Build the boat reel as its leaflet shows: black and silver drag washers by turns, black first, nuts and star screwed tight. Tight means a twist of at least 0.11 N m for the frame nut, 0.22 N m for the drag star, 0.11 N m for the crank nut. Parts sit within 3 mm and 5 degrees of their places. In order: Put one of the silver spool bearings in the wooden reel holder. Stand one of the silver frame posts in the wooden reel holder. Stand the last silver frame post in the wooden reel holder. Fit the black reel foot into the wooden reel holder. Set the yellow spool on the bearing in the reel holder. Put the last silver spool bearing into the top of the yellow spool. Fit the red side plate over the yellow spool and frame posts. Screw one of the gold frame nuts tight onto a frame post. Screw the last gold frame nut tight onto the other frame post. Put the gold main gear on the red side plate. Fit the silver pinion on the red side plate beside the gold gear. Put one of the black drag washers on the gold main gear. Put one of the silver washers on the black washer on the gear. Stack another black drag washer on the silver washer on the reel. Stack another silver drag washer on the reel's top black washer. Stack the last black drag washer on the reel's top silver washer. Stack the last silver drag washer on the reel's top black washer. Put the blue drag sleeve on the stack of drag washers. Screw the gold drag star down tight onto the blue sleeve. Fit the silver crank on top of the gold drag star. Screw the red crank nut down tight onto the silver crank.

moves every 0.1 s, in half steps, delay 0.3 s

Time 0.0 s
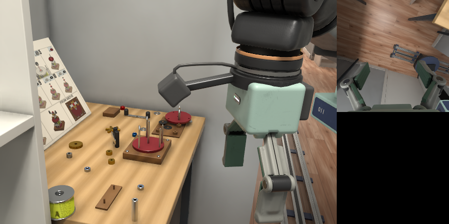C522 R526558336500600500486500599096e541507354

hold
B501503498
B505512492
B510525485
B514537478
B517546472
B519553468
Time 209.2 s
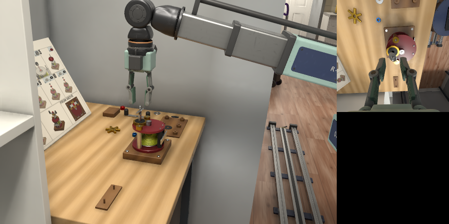C522 R485581472500600499596499472032e509528470

hold
hold
hold
R500502500
R500506500
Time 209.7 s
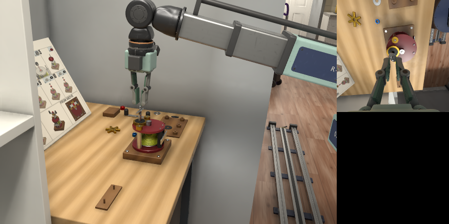C522 R485581472500600500595500468012e510528470

R500508500
R500510500
R498510500
R498510500
R498510500
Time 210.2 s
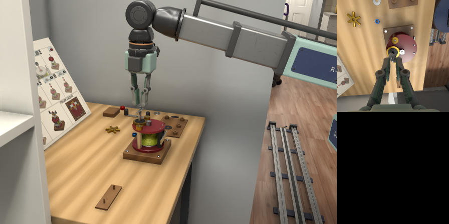C522 R485582472500600500595500468012e510529470

R500510502
R500512502
R500512502
R500512500
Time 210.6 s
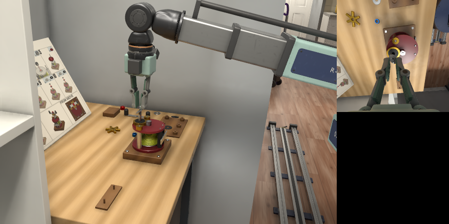C522 R485583472500600500595500468012e510531470

R500512500
R502510500
R500508500
R500506500
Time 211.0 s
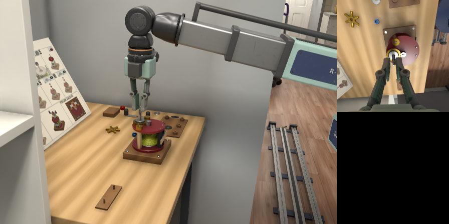C522 R485585473500600500595500468012e510532470

R500504500
hold
hold
hold
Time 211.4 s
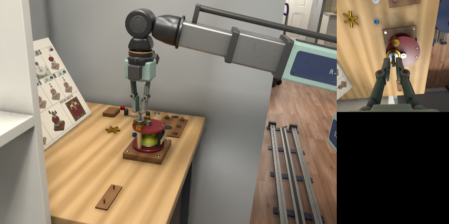C522 R485587473500600500595500468012e510534470

R502480502
R506466511500500500524
R518480546502498498500
R535512581504496499500
R544540607506494499500
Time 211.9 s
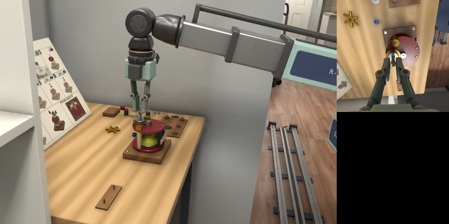C522 R485585473500600500595500468012e510533470

R551550616508494499500
R550550620509494497500
R548552620509494497500
R546554622509492497500
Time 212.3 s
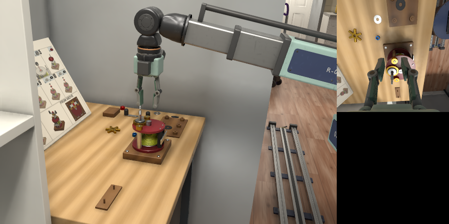C522 R491587487500600502596500471036e514533479

R546554622511492498500
R548554620511492498500
R551552616511494498500
R550552612509494497500
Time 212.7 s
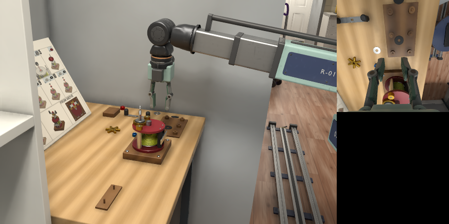C522 R500597508501600507597500475036e522542494

R544548607509494497500
R534540587
R524530563504498499500
R514518535
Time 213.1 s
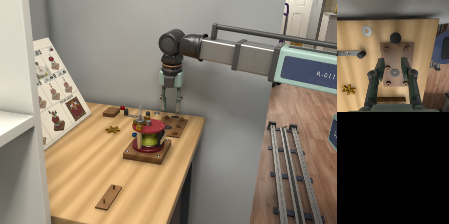C522 R510608531503599513598500479036e531552512

hold
hold
hold
R498506498500506500500
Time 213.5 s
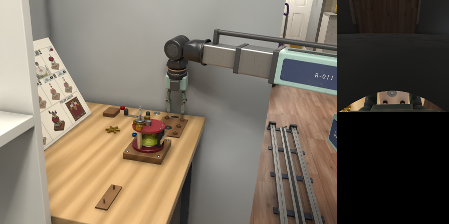C522 R513612539503599514598500480036e533555519

R497514495500512500500
R497522495500512500500
R496526497
R498522498
R500516500
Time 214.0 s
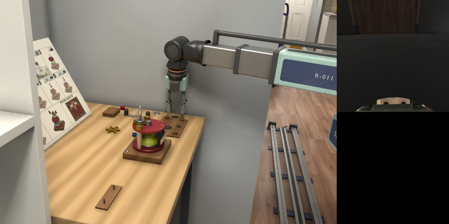C522 R513613539504599514597500477036e533556519

hold
R500502500
R500502500500500500490
R500502500500500500490
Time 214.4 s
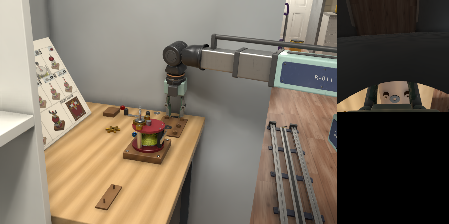C522 R513616539504599514597500474036e532560518

R500502500500500500490
hold
hold
R500502500500500500489
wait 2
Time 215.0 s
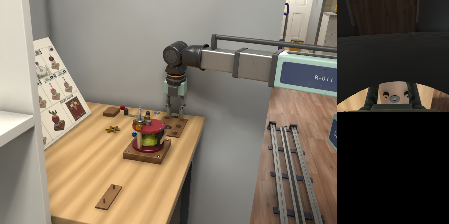C522 R513616539504599514597500474028e532560518

R500502500502500500492
R500500500
R500498500
R500494500500500500500
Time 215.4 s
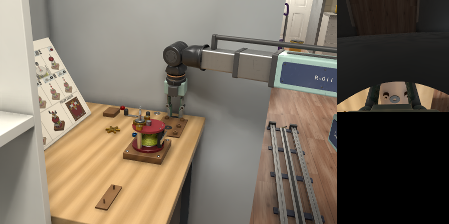C522 R513616539504599514597500474028e532559518

R500490500
R500482500
R500478502
hold
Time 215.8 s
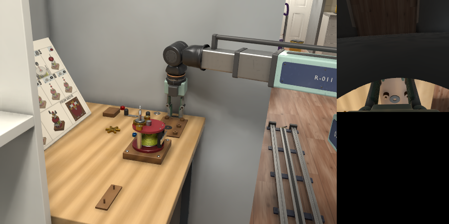C522 R513616539504599515597500474028e532559518

R500492500
hold
hold
hold
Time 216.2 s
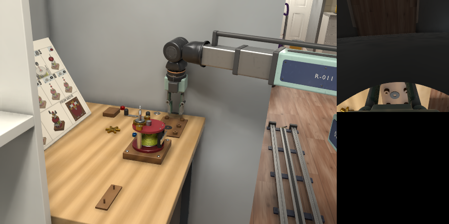C522 R513613539504599515597500474028e532557518

R492482478500496500500
R481464456502490500500
R470444426504484501500
R465434409506480501500
R457432395506476501500
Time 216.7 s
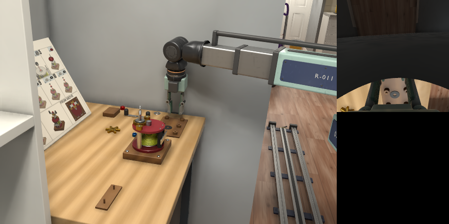C522 R513612538504599515597500475028e532556517

R454432391508474501500
R452434390508472501500
R454434391508472501500
R456436391508472501500
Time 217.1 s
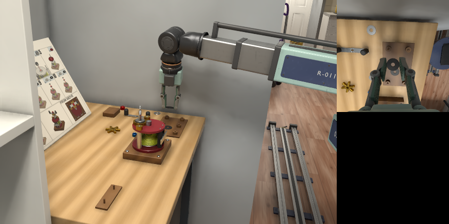C522 R505600521501598519599501488028e527544498

R456440389508472499500
R457444387508474499500
R455448387508474499500
R457458387508476499500
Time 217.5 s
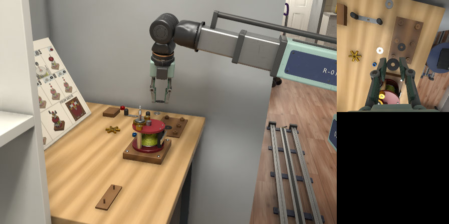C522 R497588501497597524600502505028e522535480

R459470396506478499500
R471494422504484499500
R482514452502490498500
R491520480
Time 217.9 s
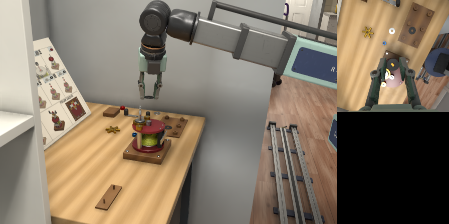C522 R490580484494596528598501519028e518530465

hold
hold
R500500500
hold
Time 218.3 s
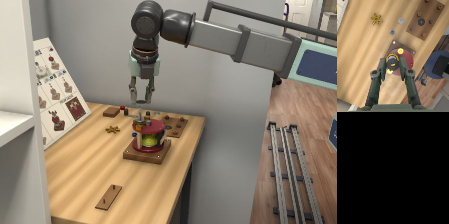C522 R486580473492595530596499526028e515531455

hold
R500500498504500501500
R498502498508500501500
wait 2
R500506500
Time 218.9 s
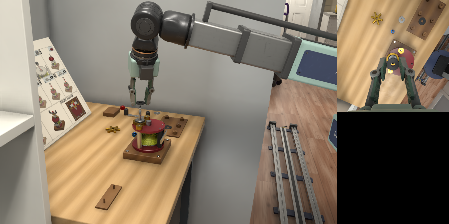C522 R486581473492595530596499527028e515531455

R500510500
R500514498
R500514498
R498514498
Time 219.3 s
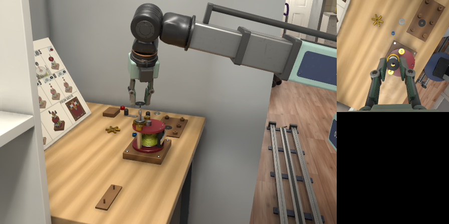C522 R485581473492594533596499527028e515532454

R498512500
R498510500
R500510500
R498510500
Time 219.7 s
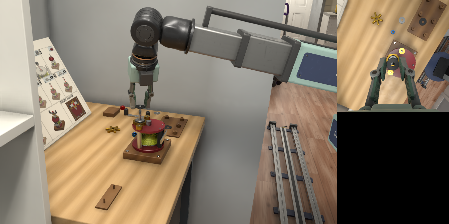C522 R485584473492594533596499527028e515534453

R500508500
R500506500
R500508500
R500510500
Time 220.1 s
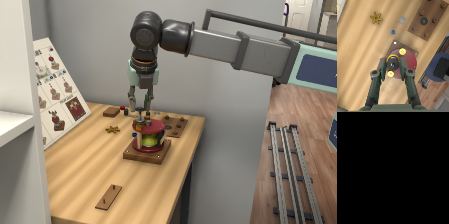C522 R485585473492594533596499526028e515536454

R500508500
R500510500
R500512500
R500514500
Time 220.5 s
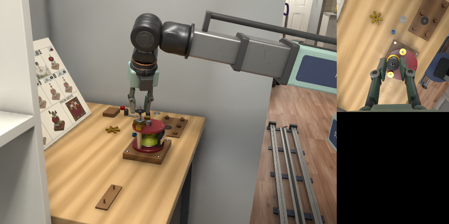C522 R485587473492594533596499527028e515537454

R500514500
R500512500
R498512500
R498512500
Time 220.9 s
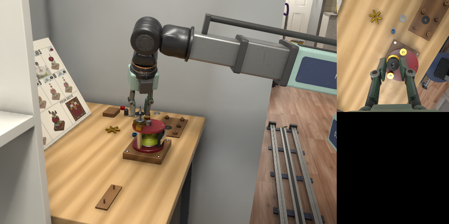C522 R485589473492594533596499526028e515539454

R500514500
R500512500
R500510500
hold
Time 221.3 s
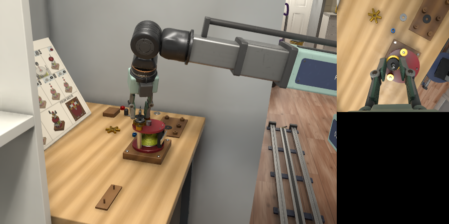C522 R485591473492594533596499526028e515540454

hold
hold
R500500500500500498515
R500500500500500498504
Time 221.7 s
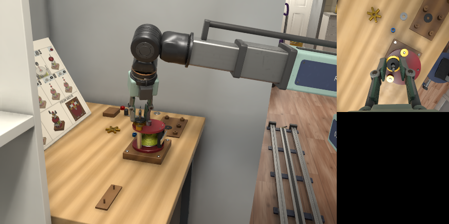C522 R485593473492594533596499527028e515542454

hold
hold
hold
hold
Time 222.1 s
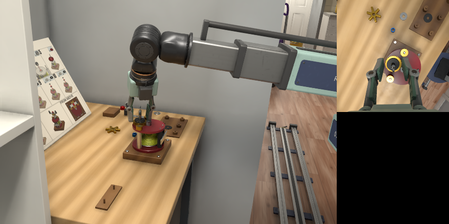C522 R485593473493594533596498527042e514542454

R500496500
R500476500
R500456502
R501444508498502502500
R501452520496506501500
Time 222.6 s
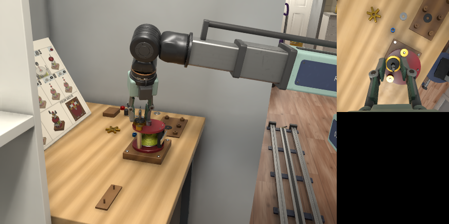C522 R485591473493594533596498527032e514541454

R500490547487516502500
R500532573481526503500
R500562591475536504500
R501574598471540503500
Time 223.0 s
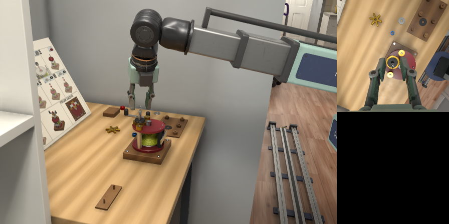C522 R486584475493595532597499525032e514535455

R501578600469542501500
R499578599472540499500
R498576591474538498500
R501572579478534498500
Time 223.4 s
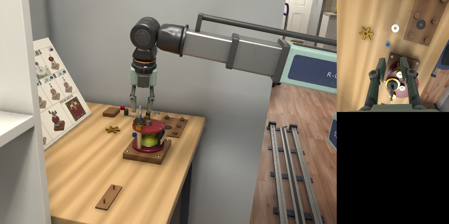C522 R486596493497599515600503500032e512542479

R500560557484524497500
R500548535490516498500
R500528514
hold
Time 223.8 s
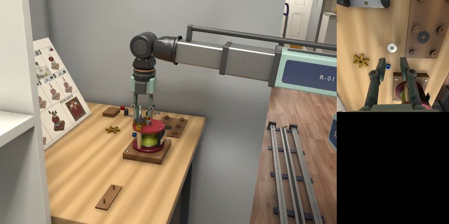C522 R486607506499600503598501480032e510550495

hold
hold
R500506502
R500514502
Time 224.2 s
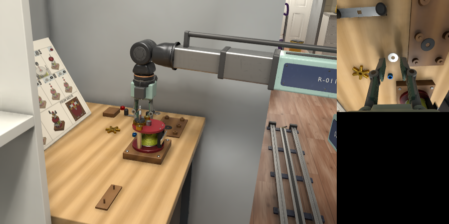C522 R486612509500600499597500475032e509556501

R499520504
R499522504
R500518502
R500514500
R496508501
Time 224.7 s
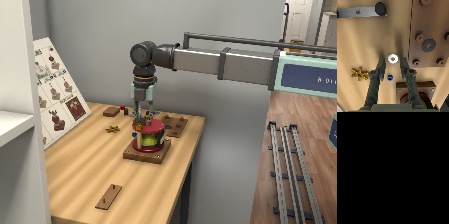C522 R486614509500600500597500475032e509557501

R487502502
R479502506
R472502507
R470502509
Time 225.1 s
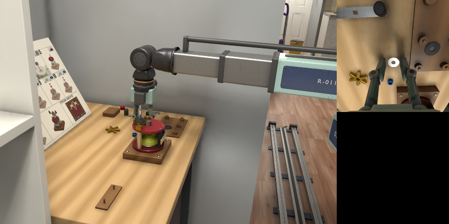C522 R485617509500600500597500475032e509559502

R470502507
R470502507
R471502505
R470502507
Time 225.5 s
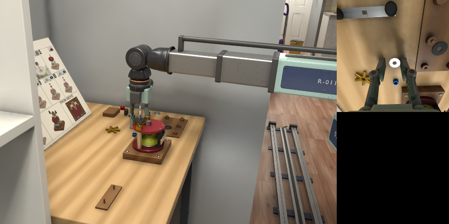C522 R481617511500600499597500475032e505559503

R470502507
R477502506
R485502504
R498502502502500500500
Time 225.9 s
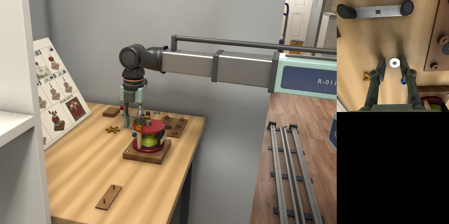C522 R476617512500600499597500475032e500559504

R504502501504500499500
R508500503513500496500
R507498507521500496500
R505500507523500494500
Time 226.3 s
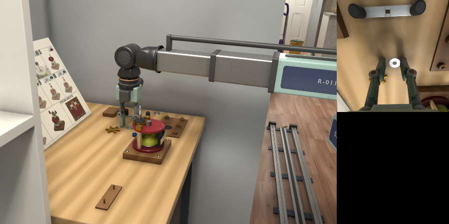C522 R474617513500600500597500475032e497559505

R503500507521500496500
R501502504515500496500
hold
hold
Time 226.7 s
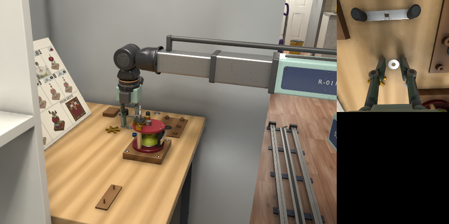C522 R474616513503600510597500475032e497559500

hold
R502502502500500500490
hold
hold
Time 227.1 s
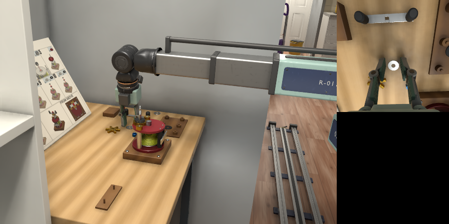C522 R475616514504599516597500475032e496560498

R500504502500500500493
hold
R500502500
R500500502
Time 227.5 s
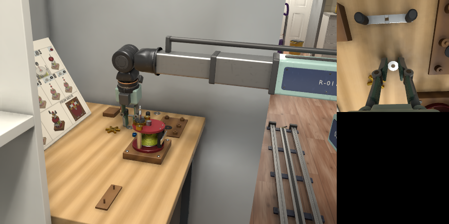C522 R475616514504599516597500475023e496559498

R500496500
R500492500
R500488500500500500497
R500484498500500500503
R500500500
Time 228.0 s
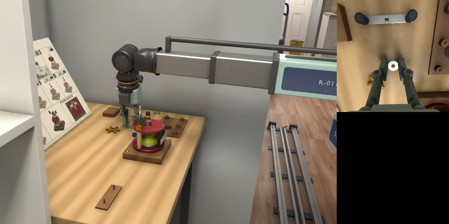C522 R475616514504599516597500475022e496559498

hold
R500508500500500500497
R500502500
hold
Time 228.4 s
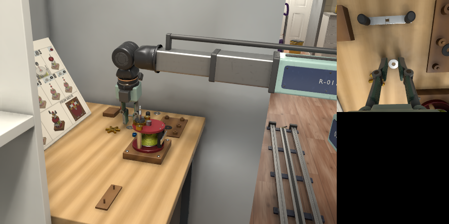C522 R475614514504599516597500475024e496558498

R500500500500500500512
R501502496489500502500
R500502488475500506500
R500506488470500507500
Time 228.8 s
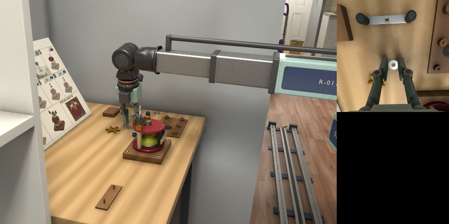C522 R475615514504599516597500475021e496558498

R500512490477500506500
R505512495
R511508494
R519502495
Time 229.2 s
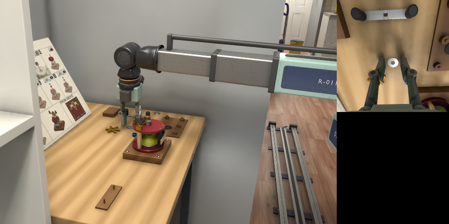C522 R475615513502600505597500475033e497558502

R525502494
R530502493
R534500492
R534500492
